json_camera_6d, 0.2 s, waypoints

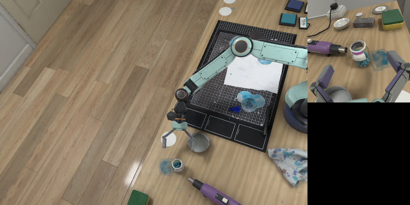R 89 173 901, -8 99 -10, -97 -5 22, 92. Camera 956, -17 -46 -87
{"arm": {"position": [0.089, 0.173, 0.901], "rotation": [-0.213, -0.119, -0.970, -0.974, -0.055, 0.220], "gripper": 0.092}}

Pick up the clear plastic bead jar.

{"arm": {"position": [0.091, 0.224, 0.914], "rotation": [-0.212, -0.118, -0.970, -0.974, -0.055, 0.220], "gripper": 0.071}}
